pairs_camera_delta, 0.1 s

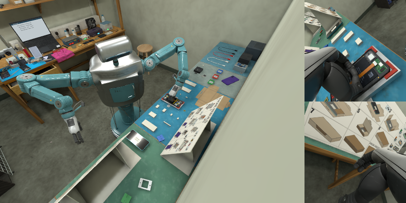R -434 205 847, 2 68 73, 36 68 -64, 75, tips 15 2 124, 21 91 125, 4 92 125. L 163 -14 1134, 4 67 74, 63 -59 50, 0, tips 17 -40 107, 19 -52 108, 6 -44 74. Base. Camera 846, -2 -68 -73

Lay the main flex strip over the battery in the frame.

R: position x=+0 y=+0 z=+0 grip=-1 thumb thumb_x=+0 thumb_y=+0 thumb_z=+0 index index_x=+0 index_y=+0 index_z=+0 middle middle_x=+0 middle_y=+0 middle_z=+0 | L: position x=+0 y=-1 z=+1 rotation rx=+0.2 ry=+0.0 rz=+0.1 grip=+1 thumb thumb_x=+1 thumb_y=-2 thumb_z=-2 index index_x=+1 index_y=+3 index_z=-2 middle middle_x=+0 middle_y=+0 middle_z=-2 | base forward=+0 left=+0 turn_left=+0.0
